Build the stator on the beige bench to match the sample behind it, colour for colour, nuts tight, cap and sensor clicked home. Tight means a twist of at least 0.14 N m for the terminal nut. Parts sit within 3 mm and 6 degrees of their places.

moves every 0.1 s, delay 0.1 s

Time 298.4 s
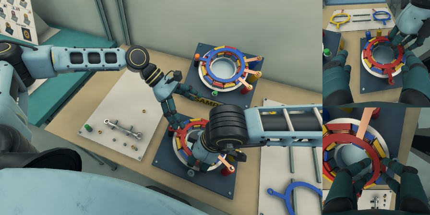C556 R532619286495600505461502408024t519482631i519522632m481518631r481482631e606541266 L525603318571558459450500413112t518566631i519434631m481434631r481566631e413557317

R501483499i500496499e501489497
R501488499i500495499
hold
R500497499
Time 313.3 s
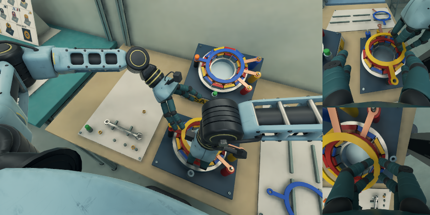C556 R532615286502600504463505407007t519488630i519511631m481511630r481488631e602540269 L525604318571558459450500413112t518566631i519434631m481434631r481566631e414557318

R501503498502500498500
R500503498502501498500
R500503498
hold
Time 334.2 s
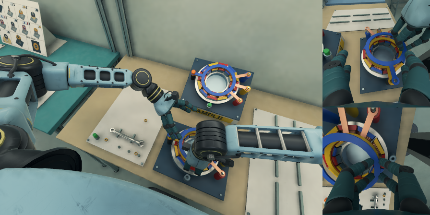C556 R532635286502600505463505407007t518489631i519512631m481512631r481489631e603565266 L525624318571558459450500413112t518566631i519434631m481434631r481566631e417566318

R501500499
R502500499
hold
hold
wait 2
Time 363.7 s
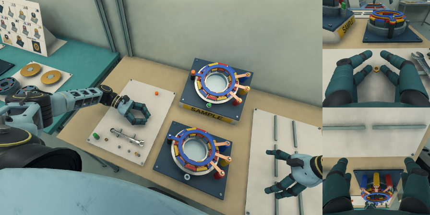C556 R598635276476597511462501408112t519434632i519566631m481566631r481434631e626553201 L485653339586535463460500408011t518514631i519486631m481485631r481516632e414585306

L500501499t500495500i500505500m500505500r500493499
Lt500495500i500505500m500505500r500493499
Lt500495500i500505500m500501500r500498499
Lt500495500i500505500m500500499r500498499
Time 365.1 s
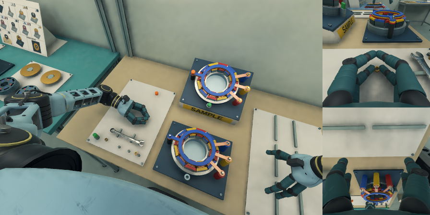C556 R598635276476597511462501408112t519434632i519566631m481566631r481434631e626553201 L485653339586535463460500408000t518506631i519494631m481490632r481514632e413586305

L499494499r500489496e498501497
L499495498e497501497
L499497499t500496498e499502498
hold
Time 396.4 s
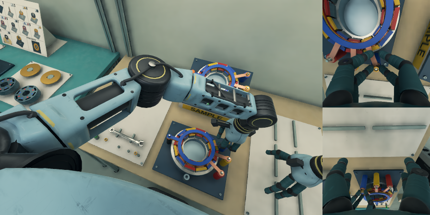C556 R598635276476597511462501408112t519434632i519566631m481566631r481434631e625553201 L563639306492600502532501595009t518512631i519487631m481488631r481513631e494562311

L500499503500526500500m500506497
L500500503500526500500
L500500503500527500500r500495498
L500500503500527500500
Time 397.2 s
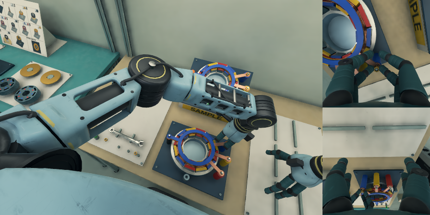C556 R598635276476597511462501408112t519434632i519566631m481566631r481434631e625553201 L564639308494600505578501562009t518512631i519487631m481488630r481514631e494562311

L502499502501527500500
L502499501501527500500m500505498
L502500501500527500500m500505499r500493498
L502500501500525500500
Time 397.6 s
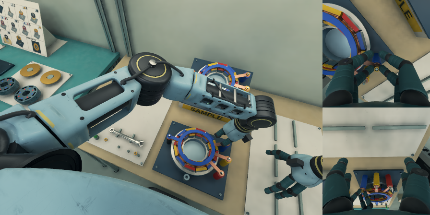C556 R598635276476597511462501408112t519434632i519566631m481566631r481434631e625553201 L565639308496600507593501537009t518512631i519487631m481488630r481514631e494561311

L501500501500518500500m500504499
Lm500504499r500492498
L499500500
hold
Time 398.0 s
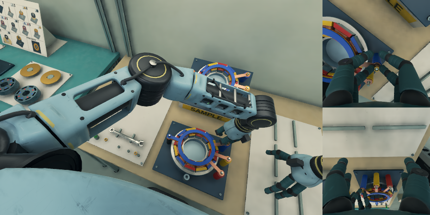C556 R598635276476597511462501408112t519434632i519566631m481566631r481434631e626553201 L566639309497600507597501523009t518512631i519487631m481488631r481514632e494561311

Lm500503499r500492497
hold
Lt500506500i500494500m500496500r500498497
Lt500512500i500489500m500489500r500505498
Lm500487500r500507498
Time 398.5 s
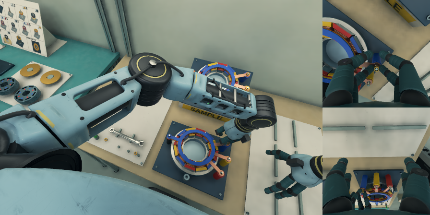C556 R598635276476597511462501408112t519434632i519566631m481566631r481434631e625553201 L566639309497600508597501522018t518517631i519483631m481486630r481514630e494561311

Lm500486500r500508499
Lm500489500r500507500
Lm500492500r500505501
Lm500495501
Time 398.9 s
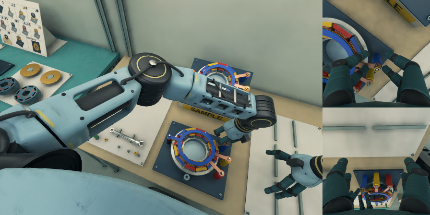C556 R598635276476597511462501408112t519434632i519566631m481566631r481434631e626553201 L566639309497600508597501522032t518524631i519477631m481473630r481522630e494561311

L498499499500495500500
L497498499500488499500m500499501r500501501
L495498498500476499500m500501501
L494497497500465500500m500503500e501499499
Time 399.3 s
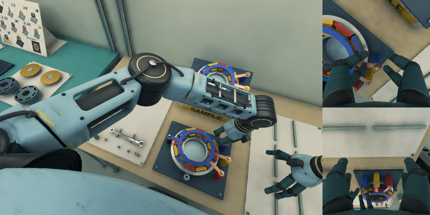C556 R598635276476597511462501408112t519434632i519566631m481566631r481434631e625553201 L566639309497600507595501532032t518524631i519476631m481471631r481524631e494561311

L493498496500454500500m500504500e502499498
L492498494500445500500m500504500
L492499492500440500500
L493499491500437500500
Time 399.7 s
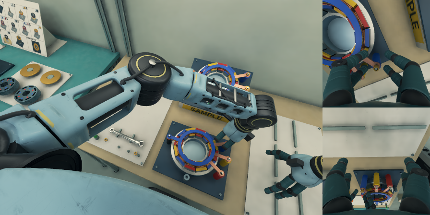C556 R598635276476597511462501408112t519434632i519566631m481566631r481434631e625553201 L564638307494600505565501576032t518524631i519476631m481475631r481524631e494561311

L494499490500436500500e501504499
L495499490500435500500e501503499
L497500489500435500500e501503499
L499500489500435500500e501504498
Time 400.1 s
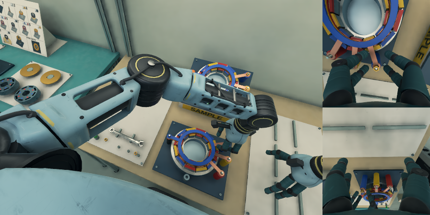C556 R598635276476597511462501408112t519434632i519566631m481566631r481434631e626553201 L563638304492600500501500600032t518524631i519476631m481476631r481524631e493562311

L501500490499435500500e501505498
L503499490499435500500e500505498
L504499492500435500500e500505499
L505499493500435500500e500504499
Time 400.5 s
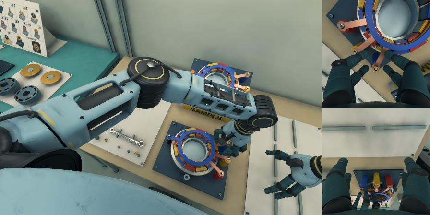C556 R598635276476597511462501408112t519434632i519566631m481566631r481434631e626553201 L564638301494600494436501577032t518524631i519476631m481476631r481524631e493563311

L507499494500435500500e500504499
L508499495500435500500e500503499
L508499497500436500500e500503499
L508498499500436500500e500502499
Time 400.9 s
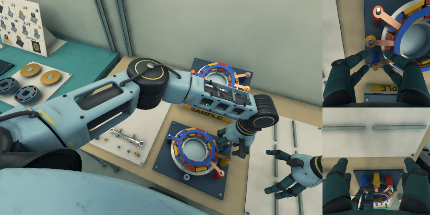C556 R598635276476597511462501408112t519434632i519566631m481566631r481434631e626553201 L567638299499600492402500518032t518524631i519476631m481476631r481524631e493564311

L508498501500435499500e499502500
L507499502500435499500e499502500
L507500504500435499500e499502500
L506500505500435499500e500501500
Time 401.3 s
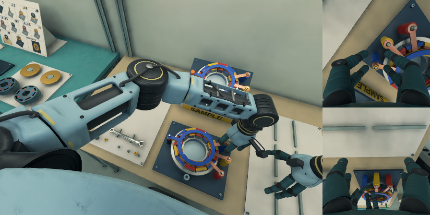C556 R598635276476597511462501408112t519434632i519566631m481566631r481434631e626553201 L570638300504600494413500451032t518524631i519476631m481476631r481524631e493565311

L505499507500435500500
L504499508500435500500
L503499508500435499500
L501500508500436499500
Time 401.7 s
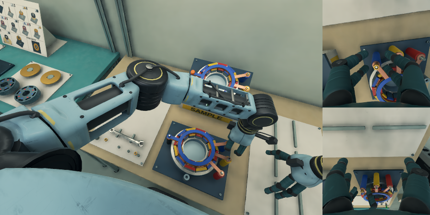C556 R598635276476597511462501408112t519434632i519566631m481566631r481434631e625553201 L572638303507600498465500406032t518524631i519476631m481476631r481524631e493565311

L499500509500436499500e501499500
L497500509500436500500
L496500508501441500500
L496500507501448500500t500496500i500505500m500505500r500495500
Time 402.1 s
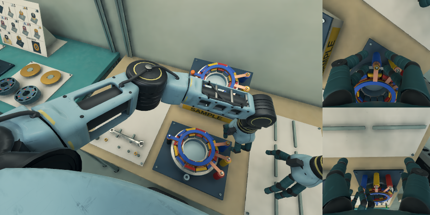C556 R598635276476597511462501408112t519434632i519566631m481566631r481434631e626553201 L572638306507600503532500405032t518524631i519476631m481476631r481524631e492565311

L496501505501459500500
L496501504500469500500t500496500i500504500
L497501502500481500500t500496499i500506498m500507498r500493498
Lt500488496i500518493m500518493r500481493
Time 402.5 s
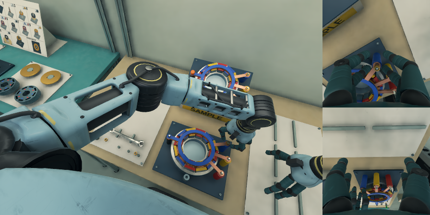C556 R598635276476597511462501408112t519434632i519566631m481566631r481434631e626553201 L571639308505600505564501423024t518520631i519481631m481480631r481520631e492566311

Lt500496499i500506498m500507498r500493498
Lt500502502i500496502m500496502r500504502
Lt500506503m500491503r500507502
Lm500492503
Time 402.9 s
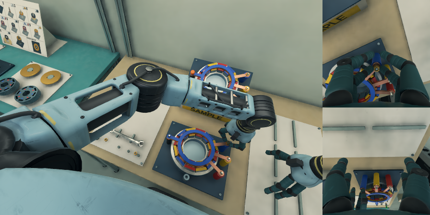C556 R598635276476597511462501408112t519434632i519566631m481566631r481434631e625553201 L571639308505600506568501427014t518516630i519487629m481486630r481516630e492567311

Lm500496501r500503501
Lm500499500
Lr500499500
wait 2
Lt500497500i500502500m500503500r500496500
L498499499500499500500t500493498i500509497m500510497r500490497
Lt500496500i500504500m500505500r500496500
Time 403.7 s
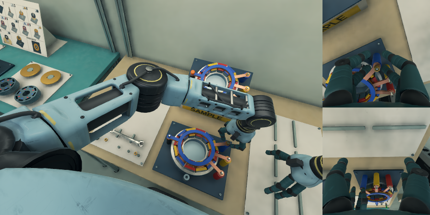C556 R598635276476597511462501408112t519434632i519566631m481566631r481434631e626553201 L571639308505600506568501427019t518517631i519482631m481482631r481518631e493566310

L499500499500498500500t500490496i500514494m500514494r500485494
Lt500482491i500526486m500525486r500472485
Lt500474484i500537473m500537473r500460471
Lt500483490i500526482m500533478r500465476
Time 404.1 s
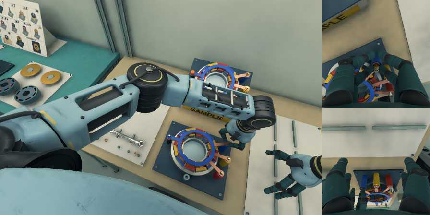C556 R598635276476597511462501408112t519434632i519566631m481566631r481434631e625553201 L571639308505600506569501428000t518506627i519496626m481489629r481512630e493567310

Lt500486492i500522485m500530481r500468479
Lt500487493i500520487m500528483r500469481
Lt500488493i500519488m500527484r500470482
Lm500526484r500471482
Lt500489494i500518489m500526485r500472483
Lm500525485
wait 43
L498499499500503500500
L499499499500506500500
L499499498500510500500
L499499497500515499500
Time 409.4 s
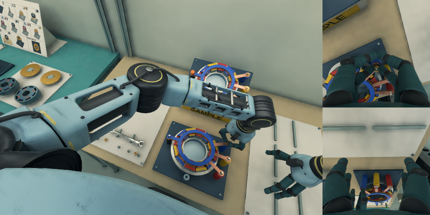C556 R598635276476597511462501408112t519434632i519566631m481566631r481434631e625553201 L571639308505600506567501426000t518507627i519496626m481489629r481512630e493567310

L500499496500521499500e501497501
L500499496500526500500
L500499495500531500500
L500499495500535500500
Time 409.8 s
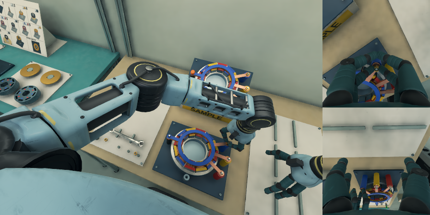C556 R598635276476597511462501408112t519434632i519566631m481566631r481434631e625553201 L571639307507600504549501413000t518507627i519496626m481489629r481512630e493566311

L500499494500537500500
L500499494500538500500
L499499493500539500500
L498499493500539500500e502498499
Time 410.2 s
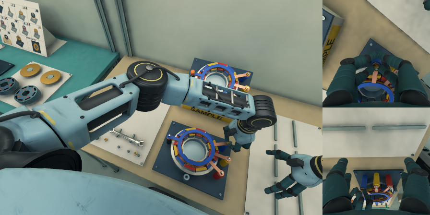C556 R598635276476597511462501408112t519434632i519566631m481566631r481434631e625553201 L572639305508600501511501401000t518507627i519496626m481489629r481512630e493566310

L497499493500539500500e501497500
L497499493500539500500e501497499
L496499494500539500500
L495499494500539500500
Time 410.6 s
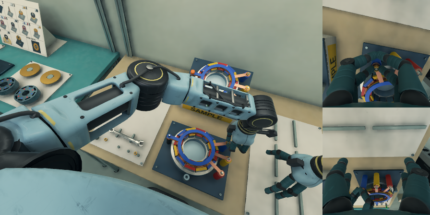C556 R598635276476597511462501408112t519434632i519566631m481566631r481434631e625553201 L572639303507600498469501405000t518507627i519496626m481489629r481512630e493565311

L495499494500539500500
L494499494500539500500
L494499495500539500500
L493499495500539500500
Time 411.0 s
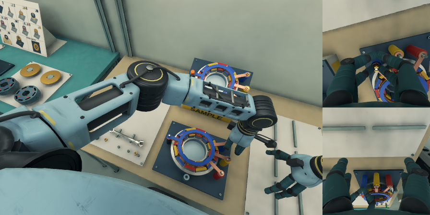C556 R597635276476597511462501408112t519434632i519566631m481566631r481434631e625553201 L571639301506600496433501426000t518507627i519496626m481489629r481512630e493566311

L493499497500538500500m500526485e502498499
L492499498500538500500t500488494e502497499
L492499500500539500500e503497499
L492499501500539500500e503498499
